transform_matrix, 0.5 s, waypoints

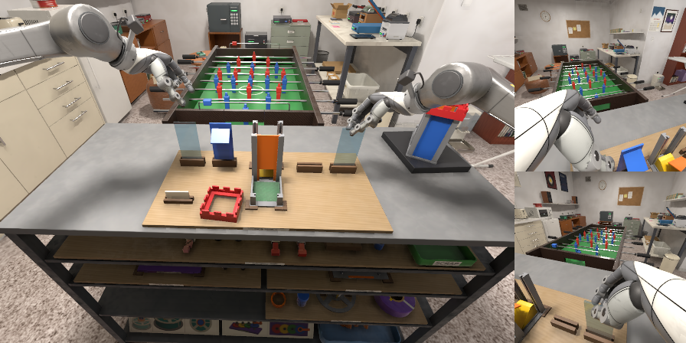R 721 -254 158, 3 54 -84, 100 -3 1, 0, tips 17 44 134, 25 60 133, 6 60 132, -11 43 72. L 753 185 243, 1 -56 -83, -100 3 -3, 40, tips 12 -12 134, 16 -90 135, 7 -47 80, -11 -44 71. Camera 142 0 484, 78 0 -63, 0 -100 0
right matrix: 0.015 1.000 0.026 0.721 0.841 -0.027 0.540 -0.254 0.541 0.013 -0.841 0.158; gripper: 0.000; thumb: 0.017 0.044 0.134; index: 0.025 0.060 0.133; middle: 0.006 0.060 0.132; ring: -0.011 0.043 0.072
left matrix: -0.036 -0.999 0.006 0.753 -0.828 0.026 -0.560 0.185 0.559 -0.025 -0.829 0.243; gripper: 0.040; thumb: 0.012 -0.012 0.134; index: 0.016 -0.090 0.135; middle: 0.007 -0.047 0.080; ring: -0.011 -0.044 0.071

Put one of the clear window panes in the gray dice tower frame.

right matrix: 0.023 0.999 0.029 0.721 0.841 -0.035 0.540 -0.254 0.541 0.012 -0.841 0.175; thumb: 0.021 0.063 0.127; index: 0.023 0.051 0.129; middle: 0.006 0.051 0.127
left matrix: -0.036 -0.999 0.006 0.752 -0.828 0.026 -0.560 0.185 0.560 -0.025 -0.828 0.243; gripper: 0.041; thumb: 0.012 -0.011 0.134
